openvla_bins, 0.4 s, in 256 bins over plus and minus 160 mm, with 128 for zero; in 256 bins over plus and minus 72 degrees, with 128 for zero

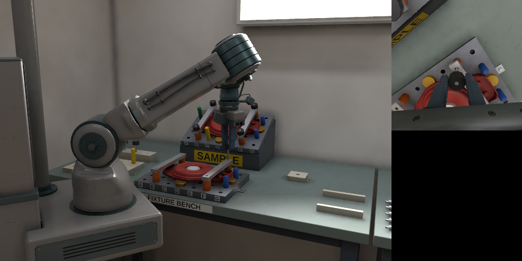R 111 47 1323, 1 97 23, 56 18 -81, 27. Base. Camera 455, 0 -98 -22

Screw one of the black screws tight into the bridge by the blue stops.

128 152 134 128 128 128 0 128 128 128
